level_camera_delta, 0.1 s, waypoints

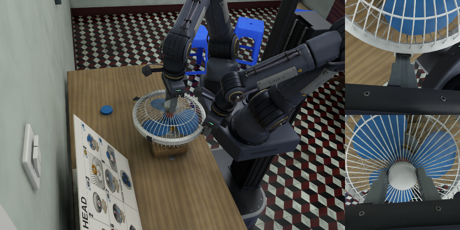R 51 671 741, 0 100 0, -27 0 96, 43. L 180 726 670, -18 98 10, 49 0 87, 0. Base. Camera 1678, 6 70 71, 100 -9 0

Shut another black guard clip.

R501500499499500500479 L509484493502500500500 B500500500
